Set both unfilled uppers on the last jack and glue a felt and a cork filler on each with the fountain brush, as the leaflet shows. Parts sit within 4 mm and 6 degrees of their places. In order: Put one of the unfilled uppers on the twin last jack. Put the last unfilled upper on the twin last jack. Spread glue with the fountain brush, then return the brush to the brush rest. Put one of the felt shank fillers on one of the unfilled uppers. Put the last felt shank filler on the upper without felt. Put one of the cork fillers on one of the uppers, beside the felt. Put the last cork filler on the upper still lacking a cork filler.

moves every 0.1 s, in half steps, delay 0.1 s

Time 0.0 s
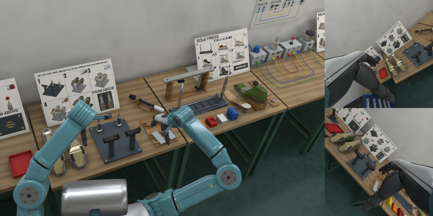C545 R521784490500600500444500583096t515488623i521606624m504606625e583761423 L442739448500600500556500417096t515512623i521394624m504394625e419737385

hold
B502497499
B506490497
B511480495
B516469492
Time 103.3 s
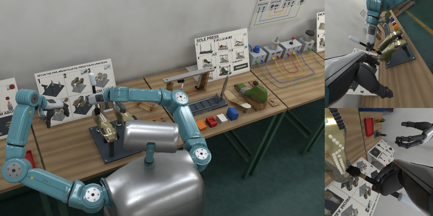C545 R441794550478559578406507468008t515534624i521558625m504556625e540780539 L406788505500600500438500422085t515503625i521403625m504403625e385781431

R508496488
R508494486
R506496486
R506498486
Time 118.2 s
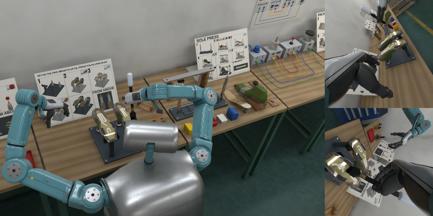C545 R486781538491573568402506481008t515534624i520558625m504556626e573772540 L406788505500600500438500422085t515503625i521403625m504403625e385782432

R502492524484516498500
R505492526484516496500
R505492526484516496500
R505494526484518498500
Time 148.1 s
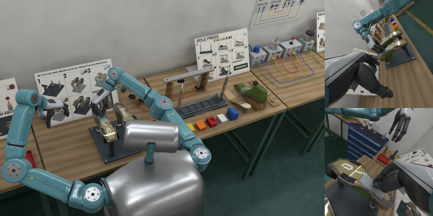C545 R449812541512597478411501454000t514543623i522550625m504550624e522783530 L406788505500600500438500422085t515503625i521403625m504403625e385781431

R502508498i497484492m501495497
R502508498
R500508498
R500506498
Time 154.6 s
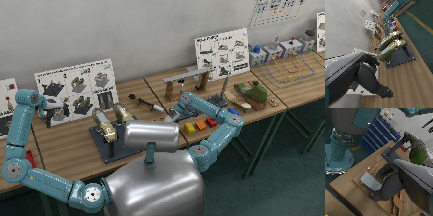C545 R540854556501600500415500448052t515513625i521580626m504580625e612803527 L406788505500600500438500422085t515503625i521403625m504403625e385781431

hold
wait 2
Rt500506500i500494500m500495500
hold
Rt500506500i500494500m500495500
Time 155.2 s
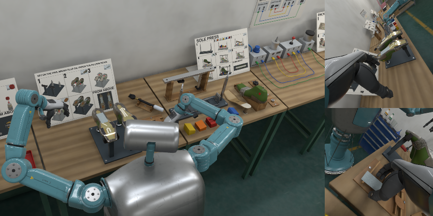C545 R540855556501600500415500448050t515514625i521579626m504579625e612804527 L406788505500600500438500422085t515503625i521403625m504403625e385781431

Rt500505500i500494500m500495500
Rt500504500i500493500m500495500
Rt500504500i500493500m500495500
Rt500505500m500495500
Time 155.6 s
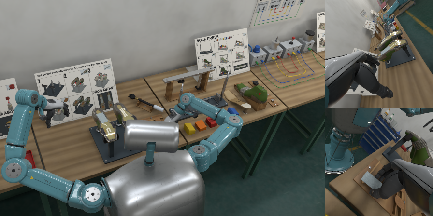C545 R540855556501600500415500448035t515521625i521571626m504572625e612804527 L406788505500600500438500422085t515503625i521403625m504403625e385781431

Rt500500499i500499499m500495500
Rt500504499i499495499m500499500
Rt500508498i499493498m500499499
Rt501511499i500493499
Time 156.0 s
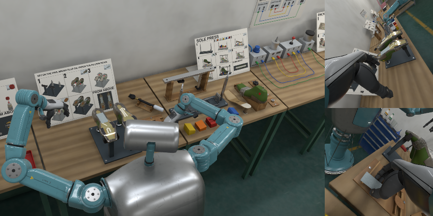C545 R540855556501600500415500448032t515521624i521568626m504569626e612804527 L406788505500600500438500422085t515503625i521403625m504403625e385781431

Rt501510498
Rm500498499
R500500500t500507499
R500494500
R500484500
R500476500t501507499i499494499m500499500
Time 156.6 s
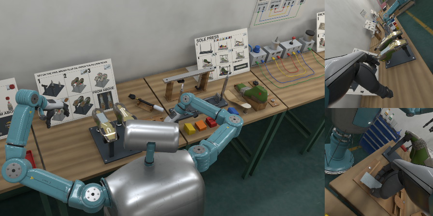C545 R540854556501600500415500448028t515524624i522566626m504568625e612803527 L406788505500600500438500422085t515503625i521403625m504403625e385781431

R498466500t501505499i499496499m500498500
R498456498t500504499
R494448500t499500501i500498501m500497501
R490442500t499500501m500497501
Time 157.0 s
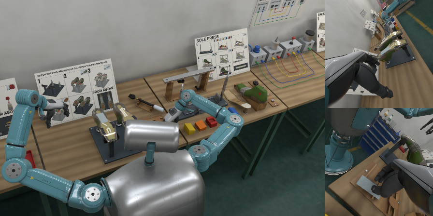C545 R539847556501600500415500448016t516532623i520559624m504566624e612802527 L406788505500600500438500422085t515503625i521403625m504403625e385781431

R484438500498500500500t500501502i501498501m500496501
R480440500496500498500t500503501i500495500m500495500
R476440500496500498500t500505500i500494500m500495500e474478521
R474440501496502498500t500506500i500494500m500494500
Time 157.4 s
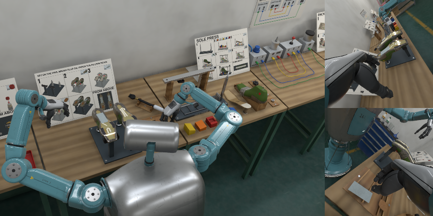C545 R536834556501600499415500448012t515532625i521557626m504561626e609799530 L406788505500600500438500422085t515503625i521403625m504403625e385781431

R470442503496502498500t500506500m500495500
R464442503496500498500t500505500m500494500
R458446501496500496500t500506500m500494500
R454452501496502496500t500505498i500496498m500498499
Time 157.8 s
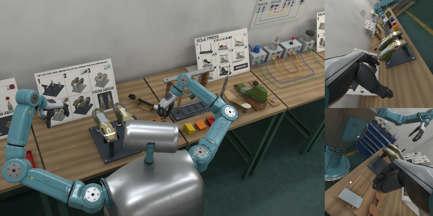C545 R530821556502600496414500448000t515539625i521551626m504554626e602794535 L406788505500600500438500422085t515503625i521403625m504403625e385782432

R452456503496502498500t501509497i499494498m500498499
R450458503494502498500i499494498m500499499
R444464503494502498500t501508497i499494498m500498499
R440474501496502496500
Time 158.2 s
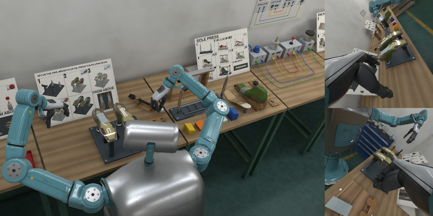C545 R520811556505600492414500449000t515542624i521551626m504551625e591790540 L406788505500600500438500422085t515503625i521403625m504403625e385782432

R438482499496502496500e440480511
R436490497494502496500
R434494497494502498500
R432500497494502498500
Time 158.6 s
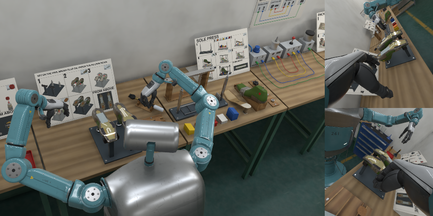C545 R506806556507599487413500450000t515542624i521551626m504551625e577786543 L406788505500600500438500422085t515503625i521403625m504403625e385781431

R432498497494502498500
R434496495496502496500
R436500493496502498500e438486495
R436506493496502498500
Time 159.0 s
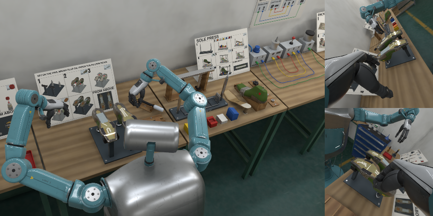C545 R492806556510598482412500452000t514542624i521551626m504551625e562785543 L406788505500600500438500422085t515503625i521403625m504403625e385781431

R440510491
R450516491
R462518493498500500500
R476522494
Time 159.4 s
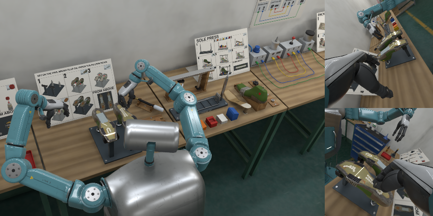C545 R479808554511597480412500452000t514542624i521551626m504551625e550784542 L406788505500600500438500422085t515503625i521403625m504403625e385781431

R486522496
R494516500
R498508500
R500504500
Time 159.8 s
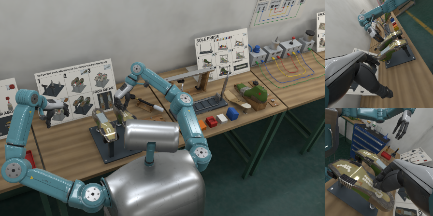C545 R475812553511597479412499452000t514542624i521551626m504551625e547786542 L406788505500600500438500422085t515503625i521403625m504403625e385781431

hold
hold
hold
hold
R500488500t501504499i500497499m500502500e498502504 Le498510506
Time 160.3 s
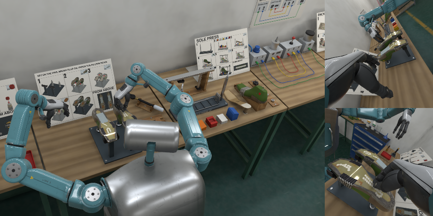C545 R475813553511597479412499452000t514542624i521551626m504551625e547786542 L406788505500600500438500422085t515503625i521403625m504403625e385781431

R502478500t501491501i500510501m500508501
R508472506t501481501i501524501m500527503
R518466506502500500500t501476501i501525501m500527501
R534476505t500479500i500515499m500519499
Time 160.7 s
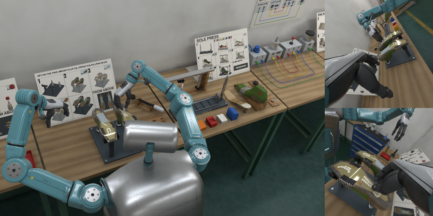C545 R477808554511597480412500452022t515530625i522566627m504568627e547785542 L406788506500600500438500422085t515503625i521403625m504403625e385782432

R546486509502498502500i499509498
R556494509502498502500
R564496507504498502500
R570498507504498502500
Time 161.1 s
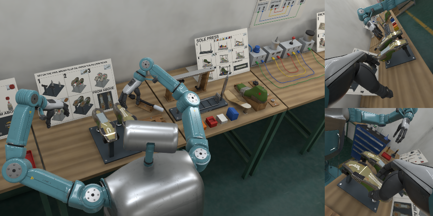C545 R487805555510598482413500452051t515514625i521579625m504580625e555785543 L406788505500600500438500422085t515503625i521403625m504403625e385782432

R574502507504496504500e572506503
R574508505504496504500
R576510503506496504500
R576514503506496502500
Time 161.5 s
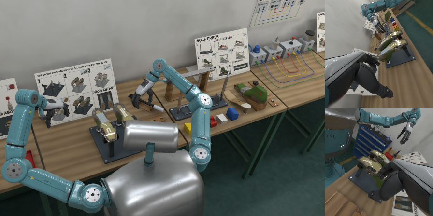C545 R503806556507599486414499449052t515514625i521580625m504581625e571787544 L406788505500600500438500422085t515503625i521403625m504403625e385782432

R574518503506496504500
R572528499506496504500
R572536499506496504500e574518479
R564544501506496504500
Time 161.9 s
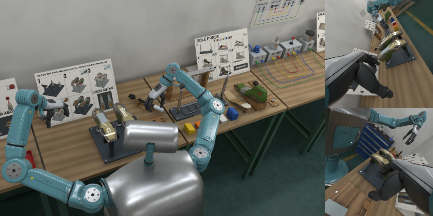C545 R519811556504600492415499447052t515514625i521580625m504581625e587791541 L406788505500600500438500422085t515503625i521403625m504403625e385782432

R558550499506496504500
R550558497506496502500
R546562497506496502500
R540564499504498502500
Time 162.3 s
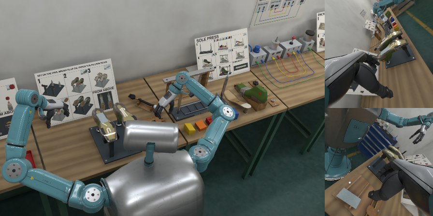C545 R531822556502600497417500444052t515514625i521580625m504581625e601796536 L406788505500600500438500422085t515503625i521403625m504403625e385782431

R536566499502498502500
R532570499502498502500
R528572501504498502500
R518568500
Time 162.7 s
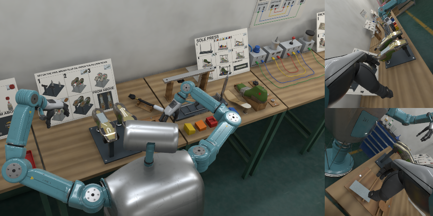C545 R539837556500600499418500443052t515514625i521580625m504581625e609801530 L406788505500600500438500422085t515503625i521403625m504403625e385782431

R508564500
R502554500
R500544500e502504498
R500534500
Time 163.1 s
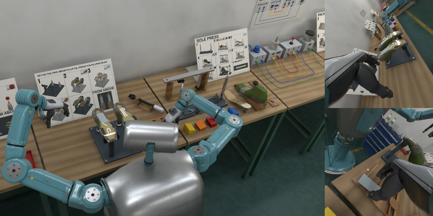C545 R540850556500600500418500443052t515514625i521580625m504581625e612805528 L406788505500600500438500422085t515503625i521403625m504403625e385782431

R502526502
R500518502
R500512500
hold
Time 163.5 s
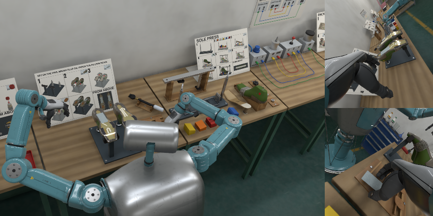C545 R540855556500600500418500443052t515514625i521580625m504581625e612806528 L406788505500600500438500422085t515503625i521403625m504403625e385782431

hold
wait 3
Rt500506500i500495500m500495500
hold
Rt500506500i500495500m500495500
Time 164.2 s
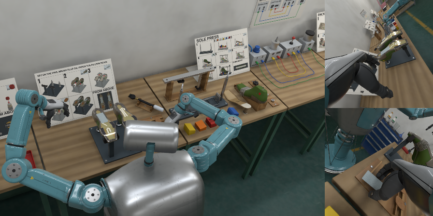C545 R541856556500600500418500443046t515516625i521577625m504578625e612806528 L406788505500600500438500422085t515503625i521403625m504403625e385782431

Rt500505500i500496500m500495500
Rt500505500i500496500m500495500
Rt500505500i500496500m500495500
Rt500505499i500496500m500495500
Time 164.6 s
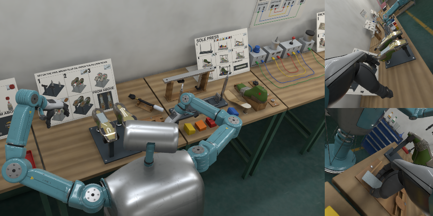C545 R541856556500600500418500443035t515522625i521572625m504572625e612806528 L406788505500600500438500422085t515503625i521403625m504403625e385782431

Rt500502499i501500500m500499500
Rt500506498i500498499m500499499
Rt500509498i500496499m500498499
hold
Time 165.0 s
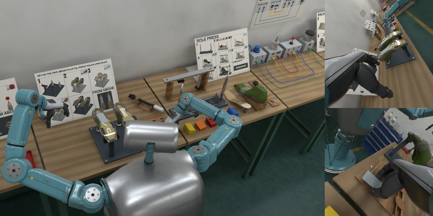C545 R541856556500600500418500443033t515524624i521571625m504571625e612806528 L406788505500600500438500422085t515503625i521403625m504403625e385782431

Rt500507499
Rm500497499
hold
hold
R500498500
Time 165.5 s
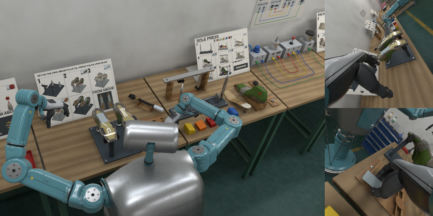C545 R541856556500600500418500443032t515524624i521571625m504571625e612806528 L406788505500600500438500422085t515503625i521403625m504403625e385782431

R500494500
R500488502
R500486502
R498482500
